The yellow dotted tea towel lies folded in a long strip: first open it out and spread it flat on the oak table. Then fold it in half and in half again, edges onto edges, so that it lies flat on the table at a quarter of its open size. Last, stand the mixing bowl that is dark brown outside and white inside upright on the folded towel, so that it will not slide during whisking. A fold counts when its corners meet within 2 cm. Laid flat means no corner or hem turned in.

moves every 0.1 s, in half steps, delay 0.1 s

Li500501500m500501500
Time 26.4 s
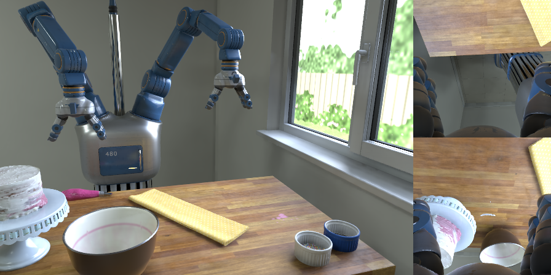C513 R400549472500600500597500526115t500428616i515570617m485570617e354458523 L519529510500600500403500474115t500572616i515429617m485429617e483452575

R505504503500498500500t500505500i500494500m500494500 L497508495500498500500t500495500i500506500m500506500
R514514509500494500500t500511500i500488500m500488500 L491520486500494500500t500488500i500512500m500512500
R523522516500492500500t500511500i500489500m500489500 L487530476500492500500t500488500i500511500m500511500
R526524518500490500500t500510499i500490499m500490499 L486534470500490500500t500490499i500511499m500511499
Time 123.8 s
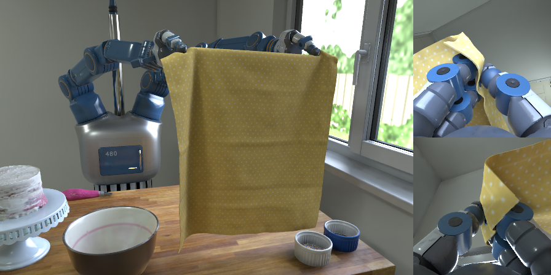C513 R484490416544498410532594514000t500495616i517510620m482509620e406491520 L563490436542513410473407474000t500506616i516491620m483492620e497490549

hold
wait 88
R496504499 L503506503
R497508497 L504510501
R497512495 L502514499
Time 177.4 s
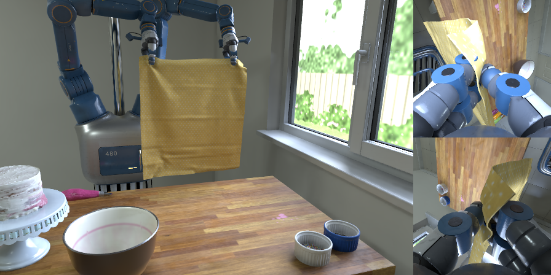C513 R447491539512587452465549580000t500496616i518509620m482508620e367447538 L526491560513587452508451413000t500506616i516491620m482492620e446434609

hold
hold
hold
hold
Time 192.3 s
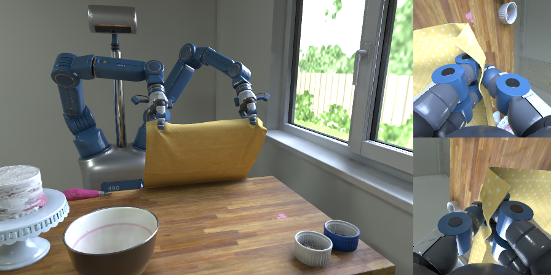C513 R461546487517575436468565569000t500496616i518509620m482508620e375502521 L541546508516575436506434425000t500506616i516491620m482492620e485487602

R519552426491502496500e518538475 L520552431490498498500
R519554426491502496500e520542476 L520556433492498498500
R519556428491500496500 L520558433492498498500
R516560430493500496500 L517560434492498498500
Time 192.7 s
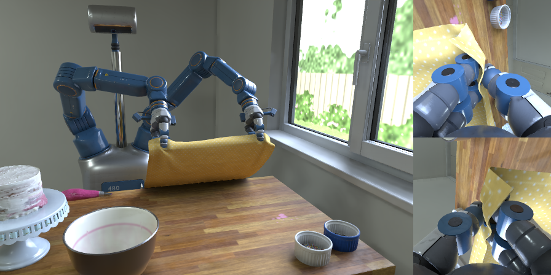C513 R466557472518571432470570565000t500496616i518509620m482508620e379511516 L545557493517571431506430429000t500506616i516491620m482492620e497496593

R516560432493502496500 L516560438494498499500
R515560434493502496500 L518562441494498499500
R517560436493500496500 L518562441494498499500
R515558436495500497500e523558483 L518560442494498499500
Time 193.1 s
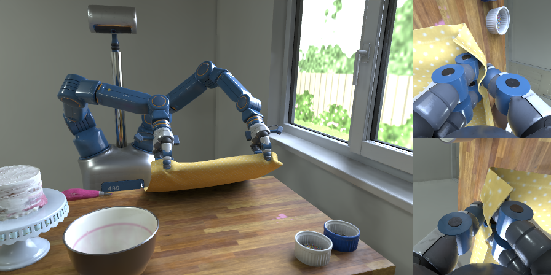C513 R469570458519567428472574562000t500496616i518509620m482508620e385520512 L549570478518567428506426433000t500506616i516491620m483492620e504508582

R514554442495500497500 L515554446494498501500
R513550445 L513550452
R511544451497500497500 L514544458496498499500
R510540455495502497500 L513540460496498499500
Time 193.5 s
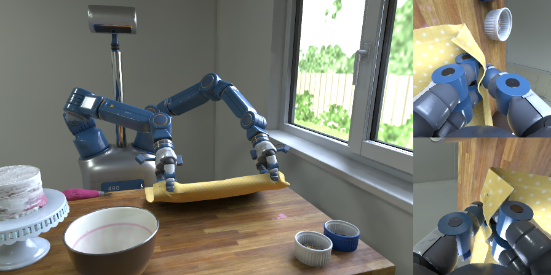C513 R473582445520565427474576560000t500496616i518509620m482508620e390532510 L552582466519564426507424436000t500506616i516491620m483492620e507520571

R509536461 L512536466
R508532465 L509532469498498500500
R505526470496500499500 L508526475e505544477
R504522474 L505522479498498500500e504538484
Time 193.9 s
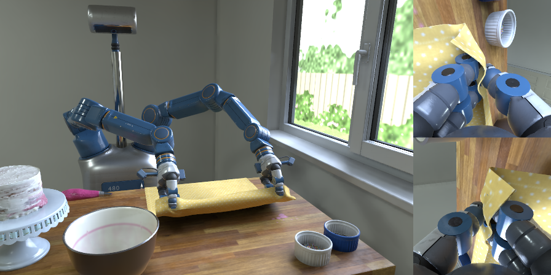C513 R475590437520563425475577559000t500496616i518509620m482508620e395540510 L554590458520563425507422437000t500506616i516491620m483492620e508530563

R503516480 L507516487e499524485
R502512484499500498500 L505512489498500500500
hold
R499502496
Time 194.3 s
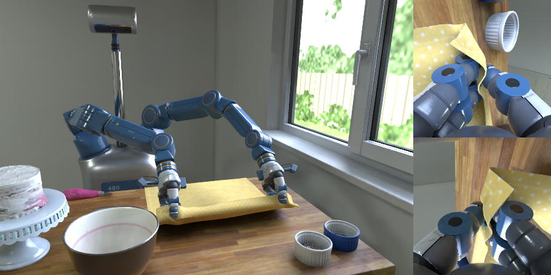C513 R476594433520562424476578558000t500496616i518509620m482508620e398545511 L555594454520562424507422438000t500506616i516491620m483492620e508537560

hold
hold
hold
hold
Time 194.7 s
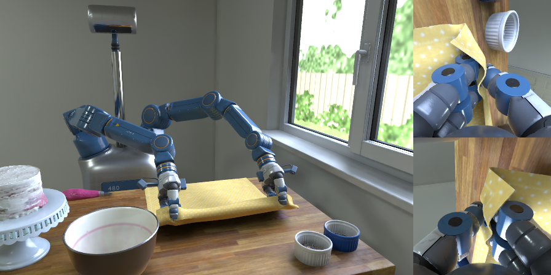C513 R476594433520562424476578558000t500496616i518509620m482508620e398546511 L555594454520562424507422438000t500506616i516491620m483492620e508537559

R499498498
hold
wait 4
R499502494498500500500 L503502497
R501506488496500499500 L504506491498500501500
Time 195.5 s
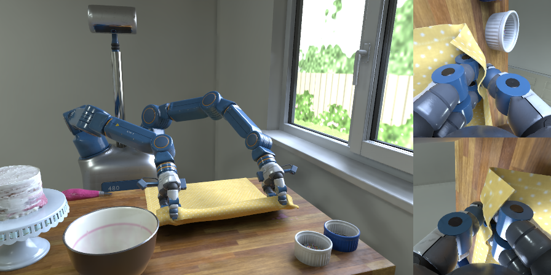C513 R476594433521562424476578558000t500496616i518509620m482508620e398546511 L555594454520562424507421438000t500506616i516491620m483492620e508537559

R502510482496500499500 L506510485496498501500
R504512482495502497500 L506512483494498499500
R503512480493502496500 L507512479494498499500
R504514476493500496500 L507514477494498501500
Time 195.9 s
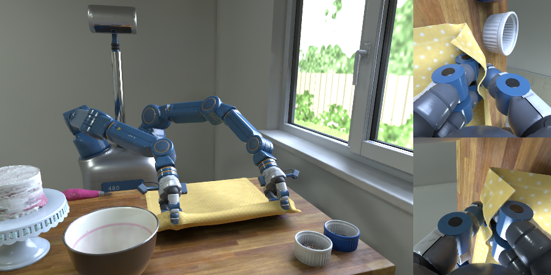C513 R477597430521559422478580555000t500496616i518509620m482508620e401549511 L556597450521559422508419441000t500506616i516491620m483492620e508542557

R504516476493500496500 L508514475494498501500
R505514479493500496500 L507512477494498501500
R503510480 L506510481494498499500
R502508484494498499500 L506508485494496499500
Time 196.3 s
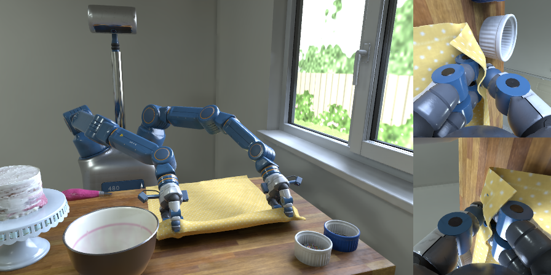C513 R478600425522556420480583552000t500496616i518509620m482508620e404555513 L558600444522556420509417445000t500506616i516491620m483492620e506551552

R501508488494498499500 L505506489
R498504489495500497500 L502504492496498501500
R499502494 L501502496
hold
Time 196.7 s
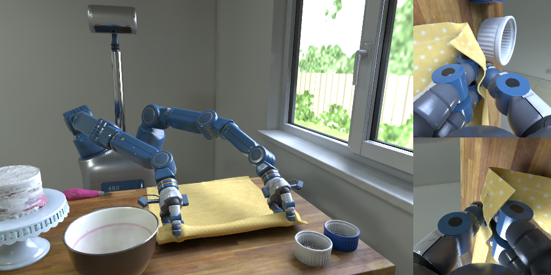C513 R479602423524553418481585549000t500496616i518509620m482508620e406558515 L558602442523553418510415448000t500506616i516491620m483492620e503556549

hold
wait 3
Rt500504498i498497499m503497499 Lt500496497i499503498m502502499
Rt500494501i498502499m503503500 Lt500504499i499497499m502497500
Rt500486500i498509499m503507499 Lt500513501i499494498m502490500
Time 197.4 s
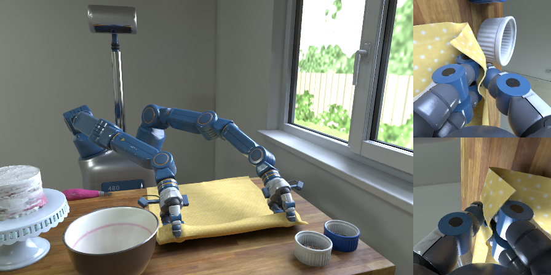C513 R479602423524553418481585549000t500496616i518509620m482509620e406559515 L558602442523553418510415448000t500506616i516492620m483492620e503557549

Rt500482500i498512498m503509497 Lt500513499i499490497m502487498
Rt500487499i499512498m502514499 Lt500516500i499486500m501486499
R500498500t500491499i499512500 L498498500t500509500i500489500
Ri500506499m500507500 Lt500505500m500495499
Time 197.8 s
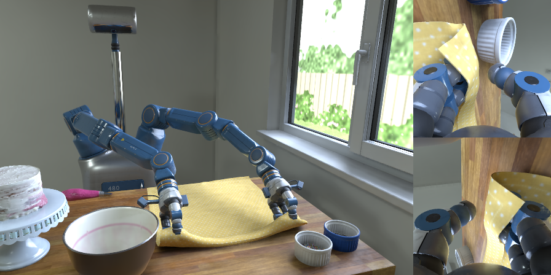C513 R478602423524552418481585549014t500481616i516518618m485517618e406559515 L559602442523553418510415448015t500520616i515483618m484482618e503557549

Ri500502499
hold
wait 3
R500498500
R500498500498500500500 L500498500498498500500
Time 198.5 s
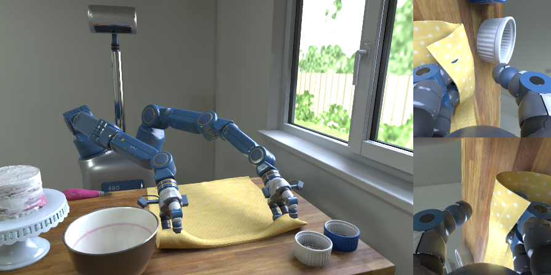C513 R479601423524552418481585549021t500477616i515521617m485522617e406559515 L559602442523553418510415448022t500523616i515478618m484479617e503557549

L500498498496496499500
R500498498496500499500 L500498498496496499500
R501498496495498497500 L500496498494496499500
R501498496495498497500 L500496498492494498500
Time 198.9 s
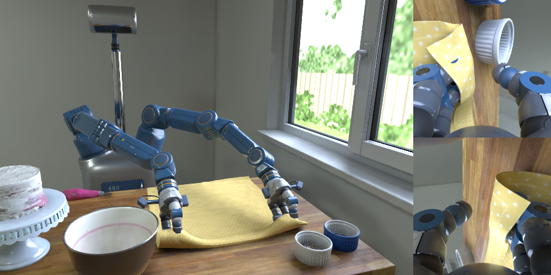C513 R479601422524551417482586548021t500477616i515521617m485522617e407559515 L559601441525551418510414450022t500523616i515478618m484479617e503556549

R499496496493500496500 L501496496492492500500
R501496496491500496500 L501496494492492498500
R501496494491498496500 L502496492490492498500
R501496494491498496500 L502496492488490497500
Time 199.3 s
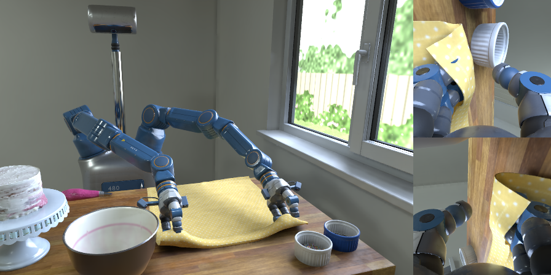C513 R479601421526546415484589543021t500477616i515521617m485522617e406559514 L559601440530546416512411455022t500523616i515478618m484479617e504555549

R500496492489498495500 L502496492488488497500
R502496492489496493500 L500496490486488497500
R501496494487496493500 L502496490487488495500
R501496494487498495500 L502498490489488495500
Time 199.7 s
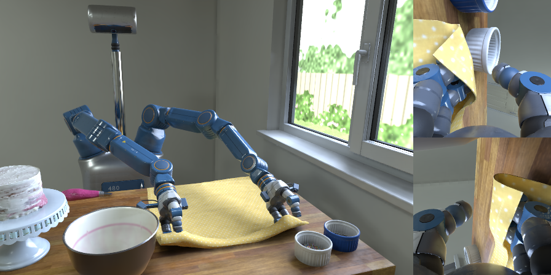C513 R479600420530538412486592536021t500477616i515521617m485522617e405560514 L559600438538538415514407465022t500523616i515478618m484478617e503556549

R501496496489498495500e493512496 L500496490488488497500
R503494497489498493500 L500496492488488497500
R501492496489498493500 L501492494491490496500
R502492499489498495500 L501490494491492496500
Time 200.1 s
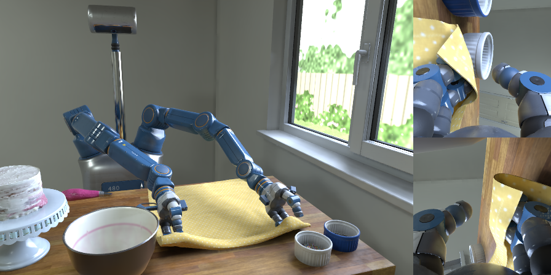C513 R480600418532529410490596527021t500477616i515521617m485522617e404562513 L560600436546529416514404474022t500523616i515478618m484478617e501557546

R502490499491500496500 L503488497493492496500
R502488499493500496500e511498505 L499486496493494496500
R500486498492500498500 L499484496493496496500
R500484498492502498500 L501488496495496497500
